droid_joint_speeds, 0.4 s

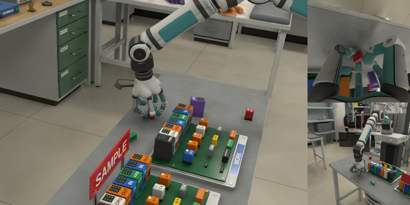R joints -16 64 66 -8 62 153, 663 141 6, -17 -18 -97, -66 -71 24, 31, tips 0 -22 147, 26 -9 109, 14 20 147, -14 20 146, -25 -8 108. Torso joints 712. Base. Camera 300 1332 685, 25 -85 -46, -94 -32 8

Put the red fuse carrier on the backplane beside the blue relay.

[0.00, 0.00, 0.00, 0.00, 0.00, 0.00, 0.88, 0.000, 0.015, 0.000, 0.000, 0.000, 0.000, -0.006, -0.009, 0.000, 0.006, -0.009, 0.000, 0.000, 0.000, 0.000, 0.000, 0.000, 0.000, 0.000]
